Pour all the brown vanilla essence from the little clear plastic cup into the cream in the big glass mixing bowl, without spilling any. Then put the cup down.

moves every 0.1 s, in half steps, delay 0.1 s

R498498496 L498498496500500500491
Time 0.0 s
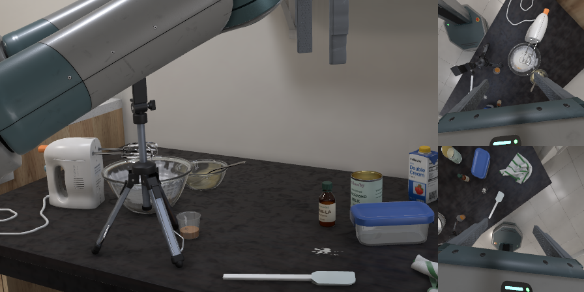C516 R536542527500600500524500403128e500507456 L453549645500600500476500597123e474511569

R498498496 L504502496500502500500
L510508495500504500491e502500492
L524518497500508502500e501492482
L540530496500512504490e498480470
L556542495498516506500e500480466
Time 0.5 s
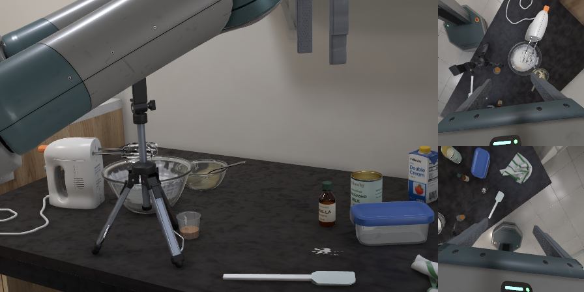C516 R536542527500600500524500403128e500507457 L457552645499600499480500598100e475510566

L568556492499522510491e504492468
L575568488499526514500e516522469
L581582481499528518491
L581590473501530522500
L578596468501532524500
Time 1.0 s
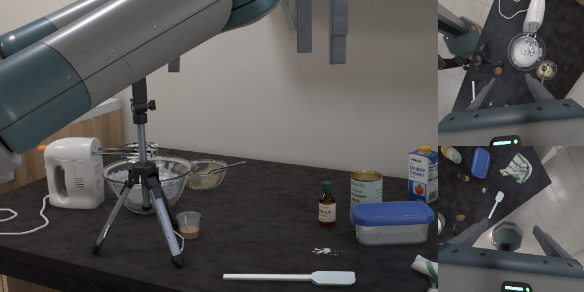C516 R536542527500600500524500403128e500507457 L472567643488599499497501600082e478515559

L568596460504532528500
L558598457504532530500
L547596453504530530500
L539592454506528530500
L532584454505526526500e515578447
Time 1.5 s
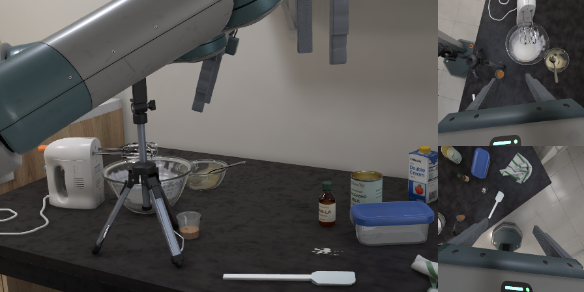C516 R536542527500600500524500403128e500506456 L486589633465594507522500598082e484534549

L524576457507522524500e509568443
L516560461505518520500e506556456
L508544469505512514500
L503524482502508508500
L499510490502504504500
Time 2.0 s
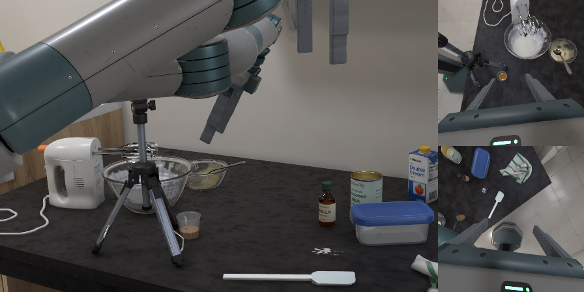C516 R536542527500600500524500403128e500506456 L489600627456588515532500595082e486545539

L498502496
hold
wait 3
L496496498
L496494498
hold
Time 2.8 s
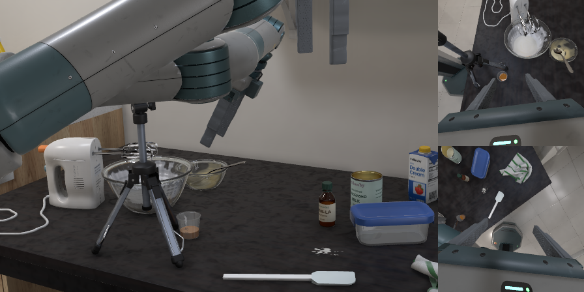C516 R536542527500600500524500403128e500506456 L489601627455588515533500595082e486546538

hold
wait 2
L498500496
L494508494500498504500
L485520491499496510500e500506508
L475534485499494520500e500508508
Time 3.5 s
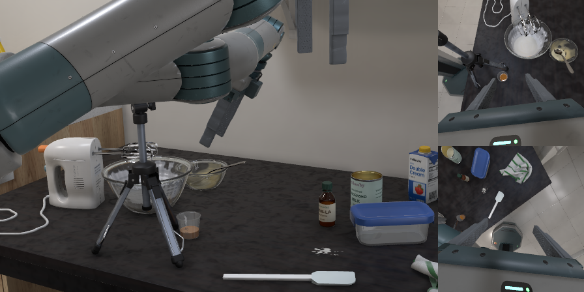C516 R536542527500600500524500403128e500506456 L488602626452587514531502595082e486547538

L469546482500492528500e501510512
L463556476502492534500e500518508
Re500504508 L462564472504496540500e500522508
Re501504510 L466568470508500542500e500524508
Re500504508 L474566469510504543500e500526508
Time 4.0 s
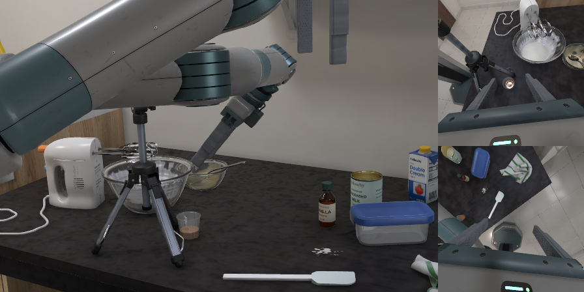C516 R536542527500600500524500403128e500507457 L481615621431571514527507596082e486549538

L482566471512508539500e500526508
L492562472514514535500e503528510
L503560474516518529500e500524506
Re500504508 L513554475515520523500e500524506
L519548477515520515500e500522504
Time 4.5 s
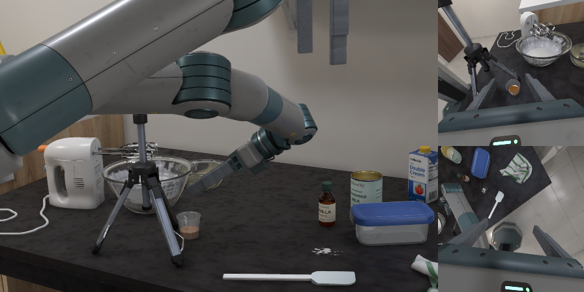C516 R536542527500600500524500403128e500507457 L481628616419550529535504593082e486553539

L521542481513518509500e500518508
L519532483510516505500e500514504
L515522489e498512506
L510510493504506500500e500514504
Le500512506
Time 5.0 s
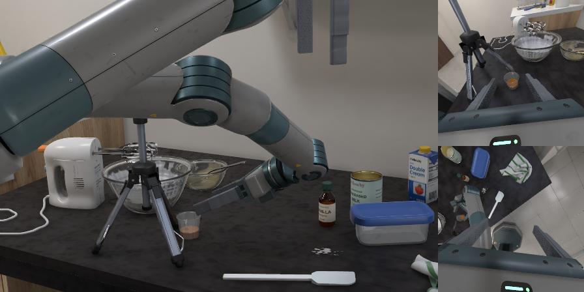C516 R536542527500600500524500403128e500507457 L484634613420545539543500590082e486556538

L498500498500502500500
hold
L498498498
hold
L498498498
L492504500
L486510505
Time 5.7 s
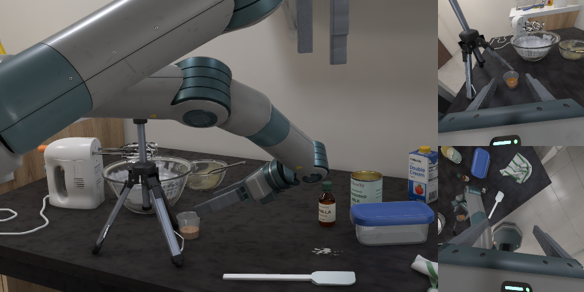C516 R536542527500600500524500403128e500507456 L484634613420545539544500590082e486556538

L478522507
L471530512
L463540514e499522512
L459544516
L457544518
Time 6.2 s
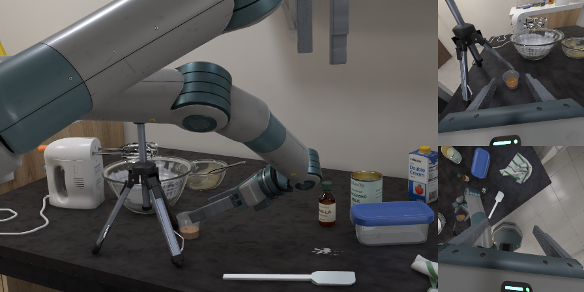C516 R536542527500600500524500403128e500507457 L478641616420545539544500590082e486559539

L459542520
L461536518
L465530516
L473520512
L478510507
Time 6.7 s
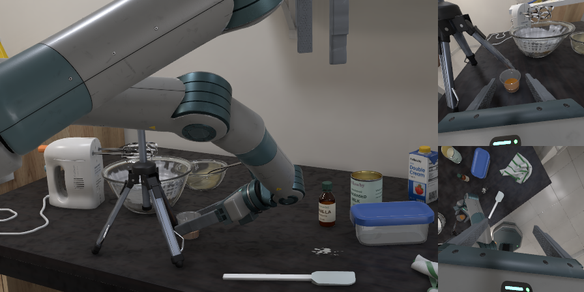C516 R536542527500600500524500403128e500507457 L471649619420545539544500590082e486563540

hold
L494500500
hold
hold
L498498500500500500497
L498498500500500500496
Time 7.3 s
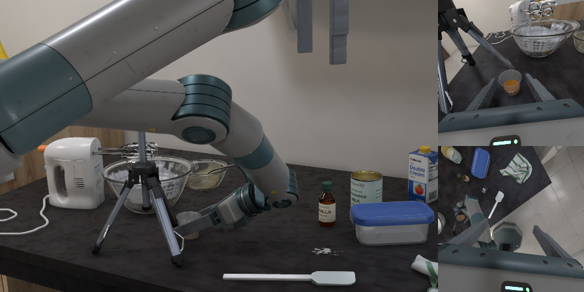C516 R536542527500600500524500403128e500507457 L470650620420545539544500590079e485564540

L498498498500500500497
L498498498
L498498498500500500497
hold
L498498500500500500497
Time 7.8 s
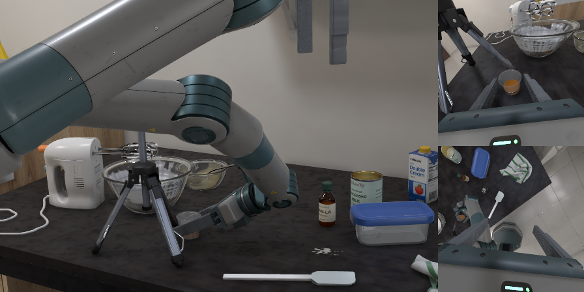C516 R536542527500600500524500403128e500507457 L470650620420545539544500590073e485564540

hold
L498496498500500500497
L498496498
L498496498500500500497
hold
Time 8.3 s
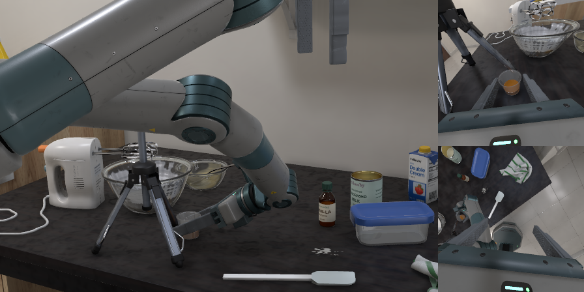C516 R536542527500600500524500403128e500507457 L470650620420545539544500590064e485564540

L498498498500500500497
hold
L498498498500500500497
hold
L498498500500500500497
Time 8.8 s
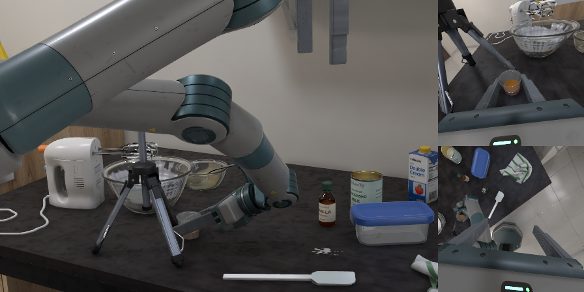C516 R536542527500600500524500403128e500507457 L470650620420545539544500590058e485564540

hold
L498498500500500500497
hold
L498498498500500500497
hold
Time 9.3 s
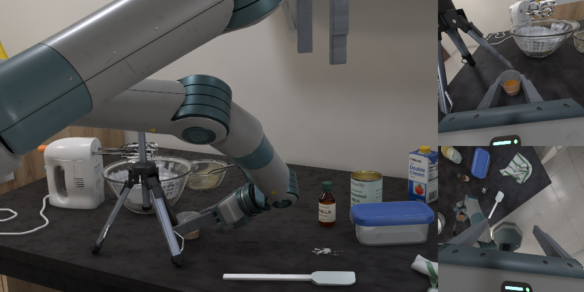C516 R536542527500600500524500403128e500507457 L470650620420545539544500590052e485564540

hold
hold
L498496500
L500494500
L502488500
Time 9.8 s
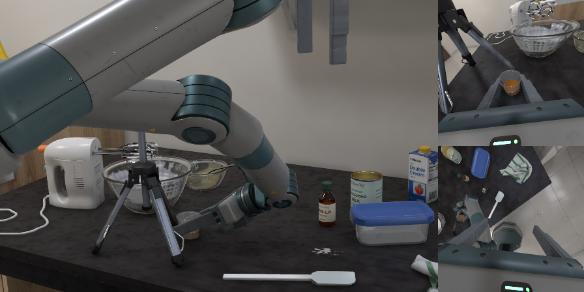C516 R536542527500600500524500403128e500507457 L470650620420545539544500590052e485564540

L502484498e500490506
L504476498
L504472498
L506466498
L508462498
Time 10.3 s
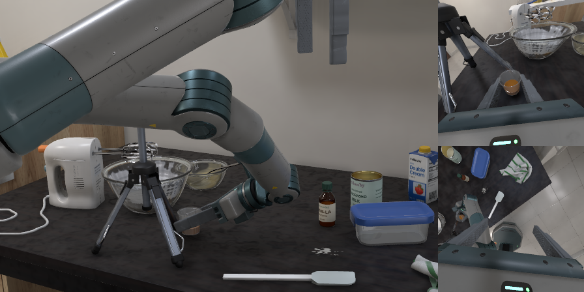C516 R536542527500600500524500403128e500507457 L471646620420545539544500590052e486560540

L508458498
L510454497
L510454497
L510452497e500470502
L508450498
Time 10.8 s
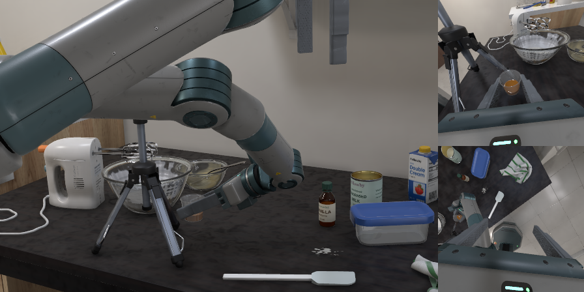C516 R536542527500600500524500403128e500507457 L473637620420545539544500590052e486554538

L506446500
L502446504
L501446510
L499452516
L497456522
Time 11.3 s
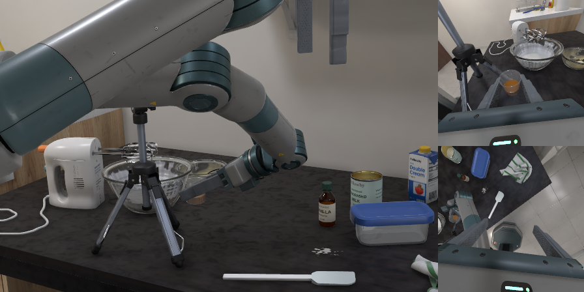C516 R536542527500600500524500403128e500507457 L474627621420545539544500590052e486547538

L495460526
L494462530500498498500e500480528
L490464535500498496500e498472532
L486466537498496492500e498470536
L484470539496496492500e496470538
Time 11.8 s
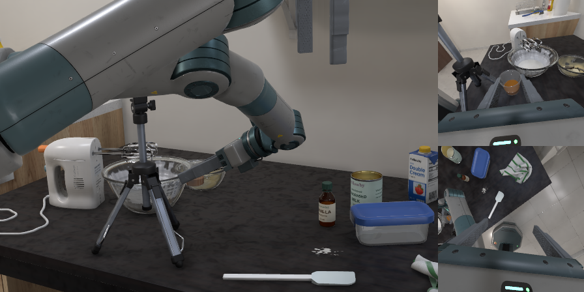C516 R536542527500600500524500403128e500507456 L473619628420547538543500590052e486541542

L486472541495496490500
L484480545495494488500
L485486549495494486500
L483490551495492484500
L483492551493492484500
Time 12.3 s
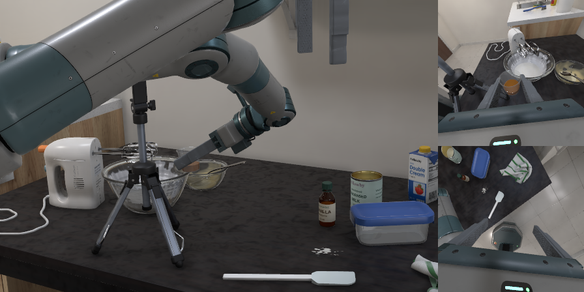C516 R536542527500600500524500403128e500507456 L471615636423554533540500592052e484535551

L483494551493492482500
L483496551493494482500e491490555
L485498547495494482500
L486498543495492484500
L490500537495492484500e491498547
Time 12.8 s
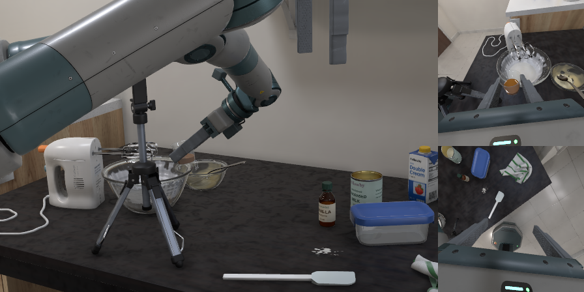C516 R536542527500600500524500403128e500507457 L467615648429565526534500594052e482531562

L490502533495492484500e494508540
L490504529495494486500
L491504525497496486500
L491502521497496488500
L493500514497496490500
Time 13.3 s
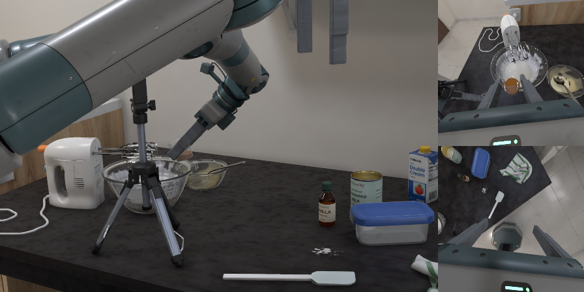C516 R536542527500600500524500403128e500507456 L466616654434572520530500595052e480530569

L495500510
L498500506500498496500
hold
hold
L498496498500500498500
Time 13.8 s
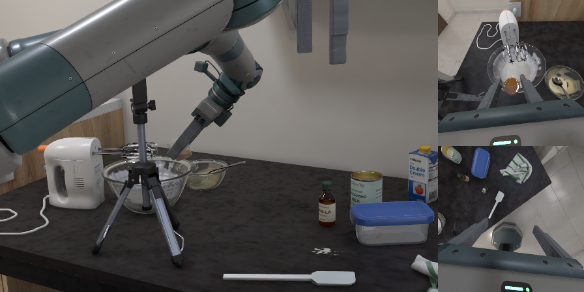C516 R536542527500600500524500403128e500507456 L465616656437575518528500596052e480529572

hold
hold
hold
L500496496500500496500
L500496496498498492500
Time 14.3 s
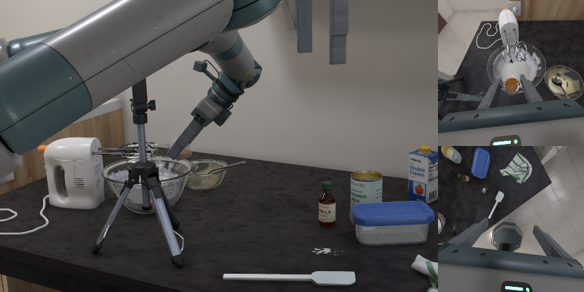C516 R536542527500600500524500403128e500507456 L465616657437576518528500596052e479528572

L502498496495496486500
L500498500495494482500
L498502502495492476500
L496504504494490472500
L496506506492486470500
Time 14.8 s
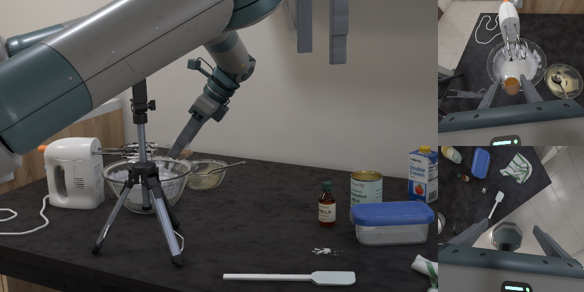C516 R536542527500600500524500403128e500507456 L465617657447584513524500597052e476522575

L496506508494484470500
L497508510494482470500
L497508510496482470500
L498508506497486474500e478480533
L498504504497488478500e485488523
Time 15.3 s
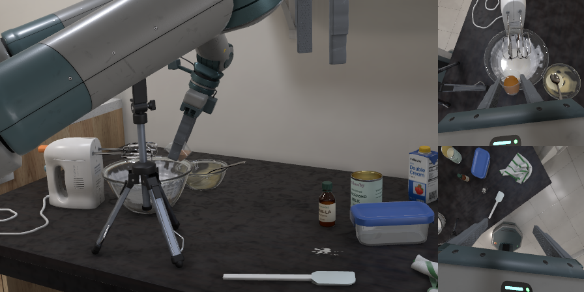C516 R536542527500600500524500403128e500507456 L465619659463593505513500599052e470514584

hold
L498498498500496492500
hold
hold
hold
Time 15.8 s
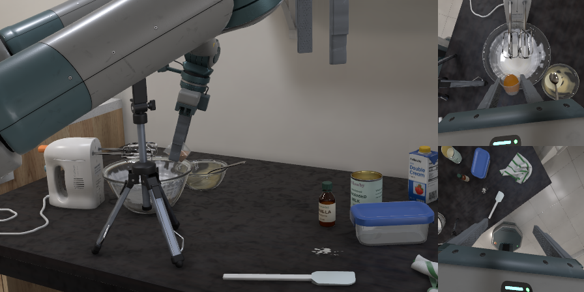C516 R536542527500600500524500403128e500507456 L465620659471596502509500600052e469512585

hold
hold
hold
L498498500500498496500
L498500500500496492500
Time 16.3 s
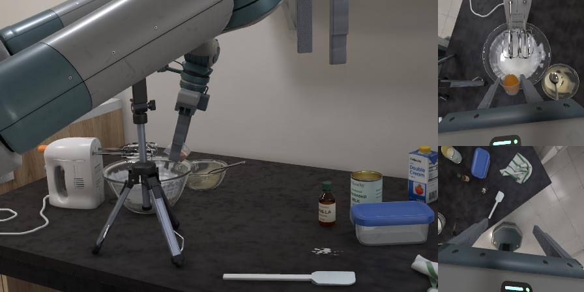C516 R536542527500600500524500403128e500507456 L465620660471596502508500600052e469512585

L498502500499494488500
L498502498499496488500
L498502498499496486500
L500500498499496486500
L498498498499496486500
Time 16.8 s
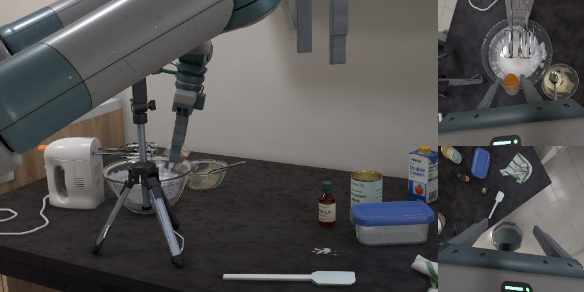C516 R536542527500600500524500403128e500507456 L465621660479598501505500600052e466508588

L500498498499498486500
L500496498499498486500
L498496496499498486500
L498494498499500486500
L500494498499500486500
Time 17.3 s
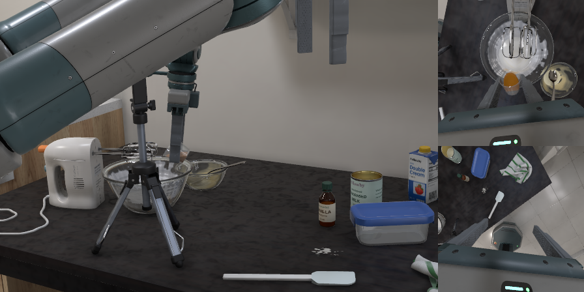C516 R536542527500600500524500403128e500507456 L465621660490599500504500600052e461503591

L500494498501500486500
L500494496499500486500
L500492496499500486500
L500492498499500484500
L500492498501498484500
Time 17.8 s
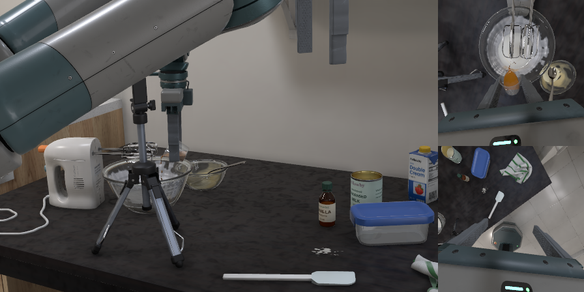C516 R536542527500600500524500403128e500507456 L466620660499600500504500600052e455498595

L500494498499498486500
L500492498499498486500
L500494498499498486500
L498494498501498486500e461480526
L498494498501500486500
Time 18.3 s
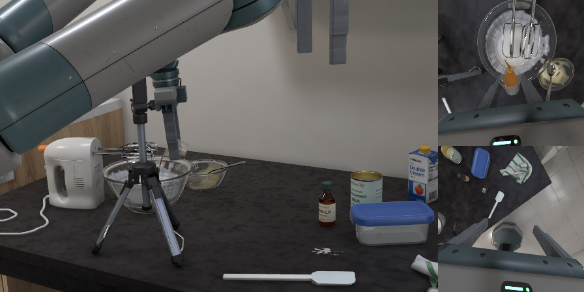C516 R536542527500600500524500403128e500507456 L466619660510599500502500600052e448493599

L496492498499498486500
L498492498499498486500
L498494498499498486500
L498494498501498486500
L496494498499498486500
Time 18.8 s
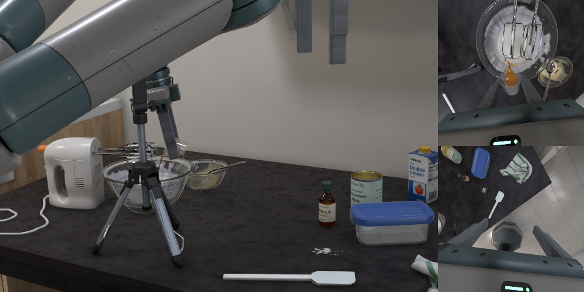C516 R536542527500600500524500403128e500507456 L466618660519598500501500600052e439488604

L496494496499498486500
L498494498499498484500
L498494498501498484500
L498494498501496486500
L496492500501498486500
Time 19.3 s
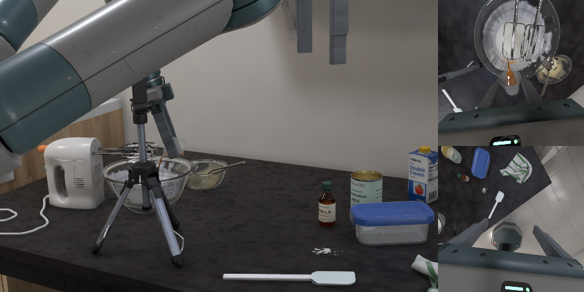C516 R536542527500600500524500403128e500507456 L465618660531595500500500600052e428485610

L498492498499498486500
L498492498499498486500
L498492498499498486500
L498492498501496486500
L498492498501496482500
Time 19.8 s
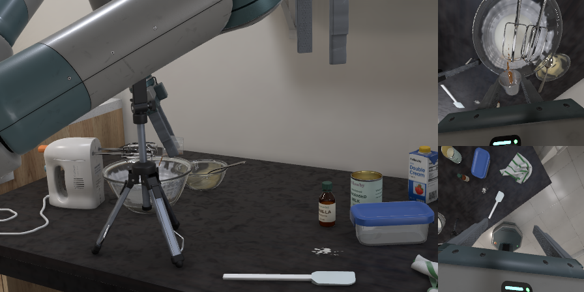C516 R536542527500600500524500403128e500507456 L465617660539592500498500600052e417484616

L498492498501496480500
L496492498501496478500
L496490498501496478500
L496488498501496476500e398526548
L498488498501498476500e404530543
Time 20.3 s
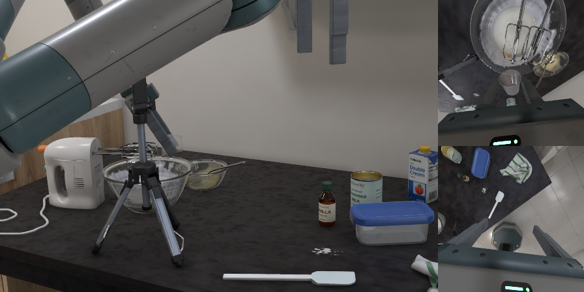C516 R536542527500600500524500403128e500507456 L465616661552585502495500600052e397486625

L496488498503498476500e406536541
L496490496503498476500e402542540
L494490496501498478500e406546535
L496492496501498480500e420546531
L496494496501500484500e453532519
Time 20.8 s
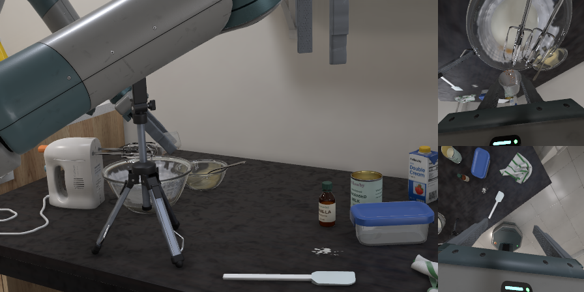C516 R536542527500600500524500403128e500507456 L464614661567574504493500600052e376494633

L496496496501500488500e483518511
hold
hold
hold
hold
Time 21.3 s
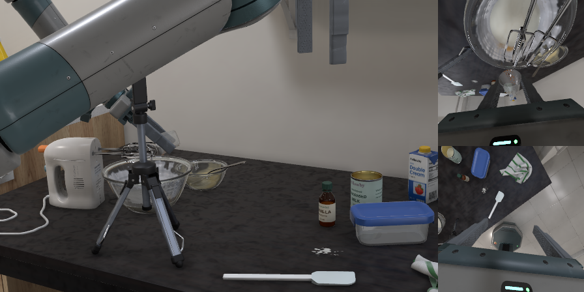C516 R536542527500600500524500403128e500507456 L464613661570571504494500600052e373496634

hold
hold
hold
hold
hold
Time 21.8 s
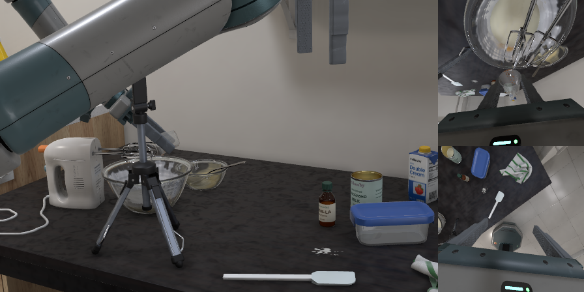C516 R536542527500600500524500403128e500507456 L464613661570571504493500600052e373496634

hold
hold
hold
hold
hold
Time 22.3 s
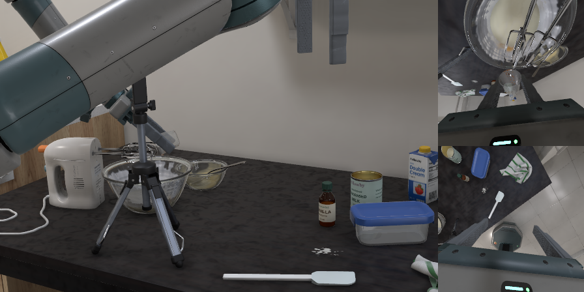C516 R536542527500600500524500403128e500507456 L464613661570571504493500600052e373496634

hold
hold
hold
hold
hold
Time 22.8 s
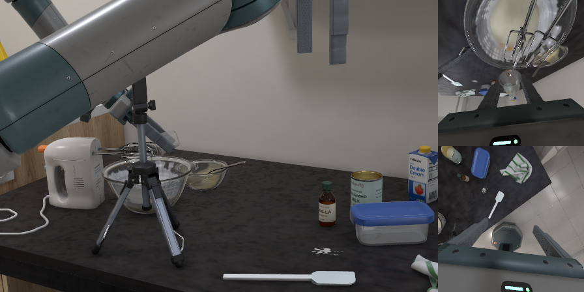C516 R536542527500600500524500403128e500507456 L464613661570571504493500600052e373496634

L498496498500500502500e520494497
L498496498500500504500e538486492
L500496498500502508500e561474485
L500498496501502510500e581468477
L502498496499504516500
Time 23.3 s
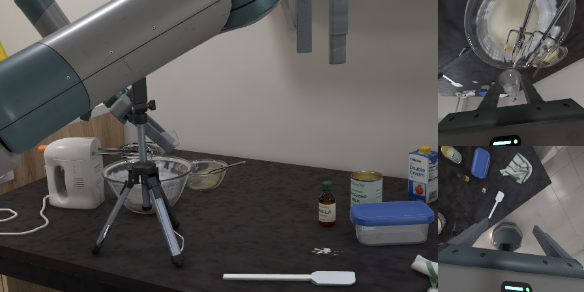C516 R536542527500600500524500403128e500507456 L464613661568573504494500600052e380492632

L502500496499504520500
L504500494499506524500e643464446
L506502492500506528500
L504502494500508530500
L506502492500508534500
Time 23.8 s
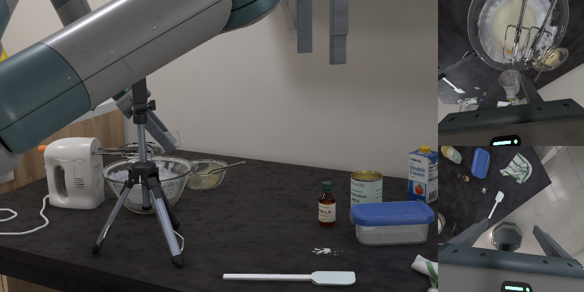C516 R536542527500600500524500403128e500507456 L465614660556583501497500600052e407484620

L504500494500508536500
L504500494500508538500
L502498494502510540500
L502498494502510542500
L502498492502510544500
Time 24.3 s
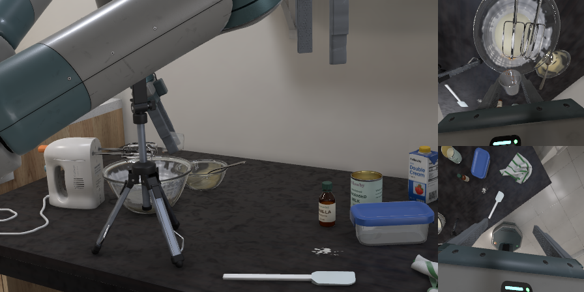C516 R536542527500600500524500403128e500507456 L466614659532595499504500600052e437486604

L501500490504510544500
L501500490505510546500
L503498490505510546500
L502498492507510546500
L502498492506510544500
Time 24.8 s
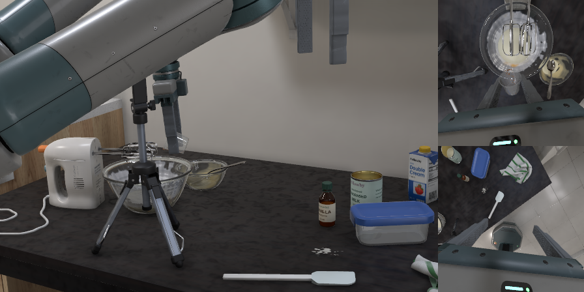C516 R536542527500600500524500403128e500507456 L467615658497600500512500599052e461499587

L500498492506510544500e567576448
L498498494506510542500e560578455
L496498494508510542500
L496500494508510540500
L496500492508510538500
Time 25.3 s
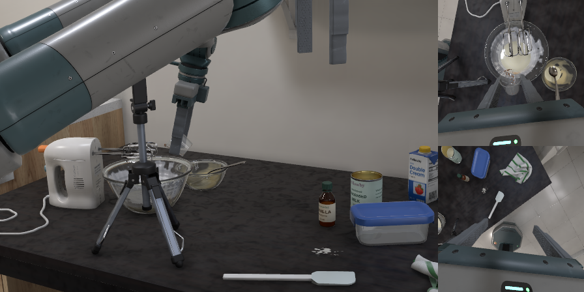C516 R536542527500600500524500403128e500507456 L466615657467594506519500598052e473514577

L496500494508510536500
L496500494508508534500
L496500496508508532500
L494500498508506528500
L494500498507506524500e515552489
